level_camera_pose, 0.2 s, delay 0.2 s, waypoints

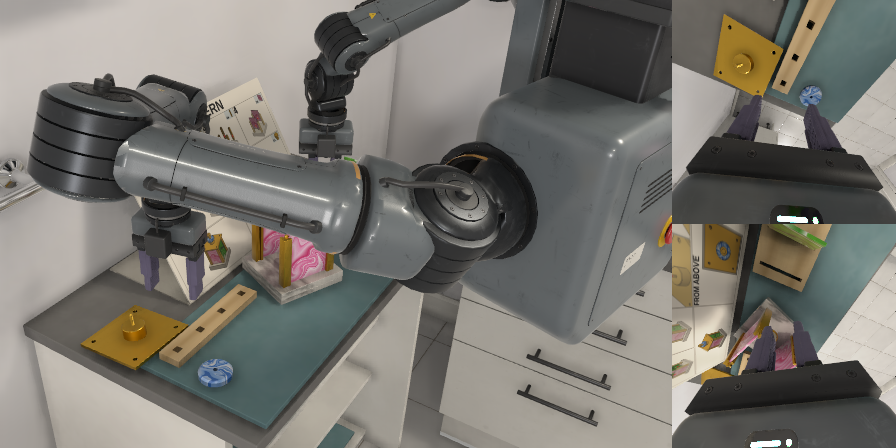R 14 657 1181, 0 100 0, 100 0 5, 28. L -205 669 872, 0 100 0, 97 0 -25, 60. Camera 824, 3 53 85, 100 -6 0
R503664545500600500600500505028 L449667468500600500597500475060

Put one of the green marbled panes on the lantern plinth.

R504665553500600500595500531028 L449667468500600500597500474060
